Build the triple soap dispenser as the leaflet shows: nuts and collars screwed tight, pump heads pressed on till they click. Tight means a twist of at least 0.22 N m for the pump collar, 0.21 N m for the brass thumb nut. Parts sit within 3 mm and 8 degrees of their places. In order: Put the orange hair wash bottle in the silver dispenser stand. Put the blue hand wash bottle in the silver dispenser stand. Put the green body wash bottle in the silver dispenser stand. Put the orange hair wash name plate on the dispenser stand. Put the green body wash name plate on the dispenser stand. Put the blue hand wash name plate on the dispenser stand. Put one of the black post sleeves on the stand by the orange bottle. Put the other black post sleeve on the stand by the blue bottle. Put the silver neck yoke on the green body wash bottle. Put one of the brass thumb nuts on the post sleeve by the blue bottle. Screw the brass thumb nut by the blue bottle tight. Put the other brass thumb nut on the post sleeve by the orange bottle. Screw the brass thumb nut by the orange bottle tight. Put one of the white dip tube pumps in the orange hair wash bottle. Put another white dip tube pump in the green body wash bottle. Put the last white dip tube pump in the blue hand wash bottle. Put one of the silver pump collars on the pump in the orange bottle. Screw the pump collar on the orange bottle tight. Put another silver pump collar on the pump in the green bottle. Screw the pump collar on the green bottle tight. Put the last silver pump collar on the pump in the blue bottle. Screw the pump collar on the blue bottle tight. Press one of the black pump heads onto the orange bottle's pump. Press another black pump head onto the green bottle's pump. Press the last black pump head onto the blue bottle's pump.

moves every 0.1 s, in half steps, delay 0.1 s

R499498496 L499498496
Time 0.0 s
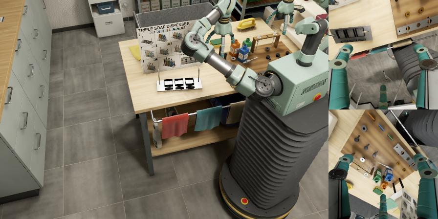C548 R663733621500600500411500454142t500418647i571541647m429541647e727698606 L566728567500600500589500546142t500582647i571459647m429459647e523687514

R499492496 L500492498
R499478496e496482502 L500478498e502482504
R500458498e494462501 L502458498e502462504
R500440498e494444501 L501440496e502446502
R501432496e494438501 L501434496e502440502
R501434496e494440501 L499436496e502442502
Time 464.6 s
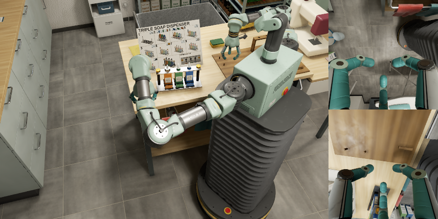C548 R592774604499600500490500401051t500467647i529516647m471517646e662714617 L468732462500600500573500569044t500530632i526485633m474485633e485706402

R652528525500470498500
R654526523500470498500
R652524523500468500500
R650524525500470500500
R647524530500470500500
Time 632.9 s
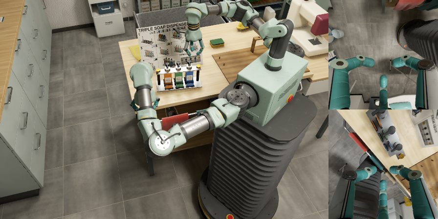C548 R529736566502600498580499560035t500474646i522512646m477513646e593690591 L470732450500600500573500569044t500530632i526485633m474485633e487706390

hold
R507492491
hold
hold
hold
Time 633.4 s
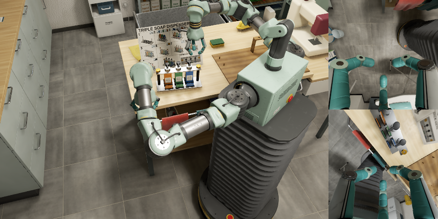C548 R530731561502600498580499560035t500474646i522512646m477513646e592687590 L470732450500600500573500569044t500530632i526485633m474485633e487706390

hold
hold
hold
hold
hold
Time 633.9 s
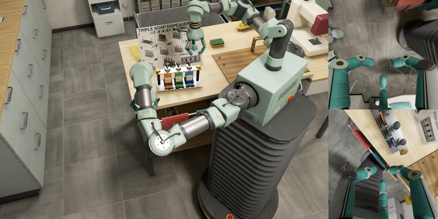C548 R530731561503600498580499560035t500474646i522512646m477513646e592687590 L470732450500600500573500569044t500530632i526485633m474485633e487706390

hold
hold
hold
hold
hold
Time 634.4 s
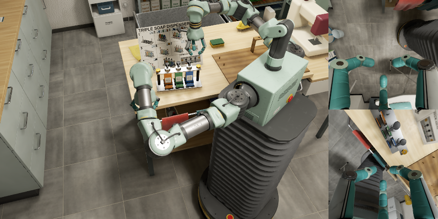C548 R530731561503600498580499560035t500474646i522512646m477513646e592687590 L470732450500600500573500569044t500530632i526485633m474485633e487706390

done
